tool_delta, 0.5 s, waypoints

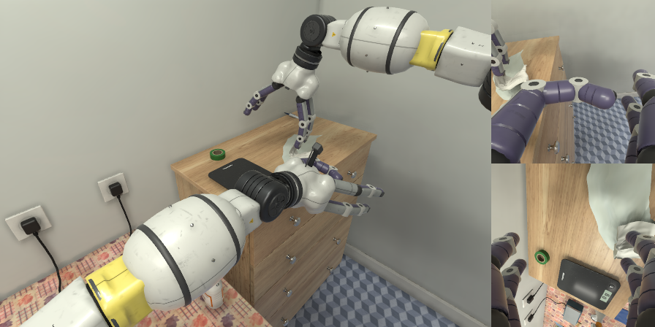R 106 396 921, -31 93 19, 78 37 -51, 201, tips 30 -114 235, 29 112 235, -29 113 235, -29 -113 235. L 248 456 652, 67 34 66, 66 13 -74, 65, tips 29 125 233, 29 35 156, -29 -117 235, -29 117 235. Camera 1485, -1 52 85, 100 2 0

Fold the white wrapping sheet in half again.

R500491507505500499501t500497500i500504500m500504500r500496500 L500501500499500500499t500499500i500500500r500500500
